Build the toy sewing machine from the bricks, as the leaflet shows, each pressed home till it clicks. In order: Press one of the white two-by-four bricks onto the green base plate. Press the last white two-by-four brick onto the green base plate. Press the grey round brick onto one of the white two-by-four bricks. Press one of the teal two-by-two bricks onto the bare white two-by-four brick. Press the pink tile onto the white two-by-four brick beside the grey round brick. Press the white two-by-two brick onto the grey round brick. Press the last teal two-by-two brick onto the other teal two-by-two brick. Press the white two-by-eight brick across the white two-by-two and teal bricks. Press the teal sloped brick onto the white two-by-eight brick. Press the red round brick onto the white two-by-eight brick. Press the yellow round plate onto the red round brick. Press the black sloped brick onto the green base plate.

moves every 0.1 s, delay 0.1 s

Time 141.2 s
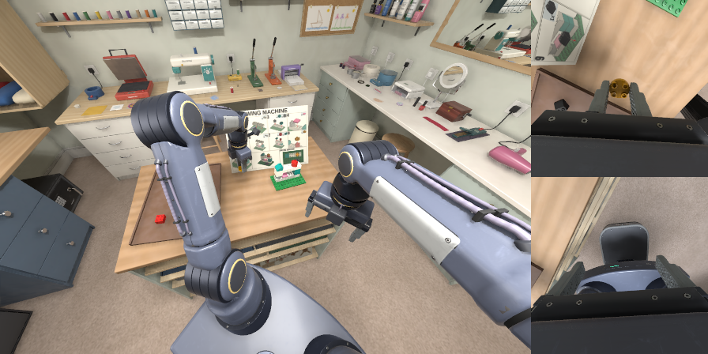C549 R538606303500600500582500443110e550527228 L474636386500600499556500417030e454539320

L553496513500509500500
L553497513501508500500
L554497514501508500500
L554497514500508499500
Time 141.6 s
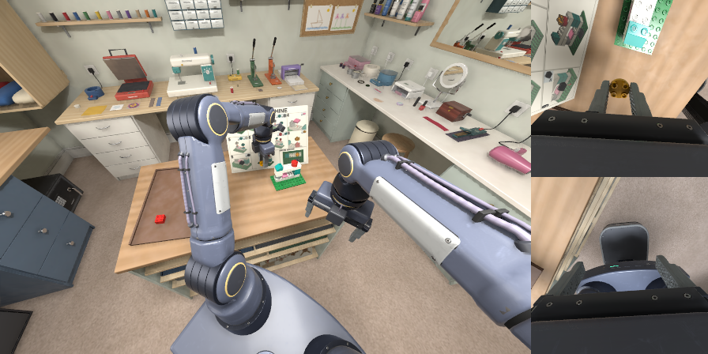C549 R538606303500600500582500443110e550527228 L497635393500600500545500411030e464544328

L554497514500507499500
L551499513501507500500
L546501512501506500500
L535503509500504500500
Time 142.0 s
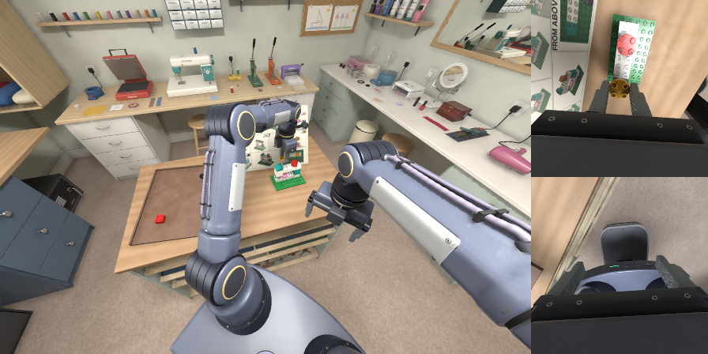C549 R538606303500600500582500443110e550527228 L519635399500600499535500406030e477551336

L527505506500503500500
L518506503
L511506501
L506505500
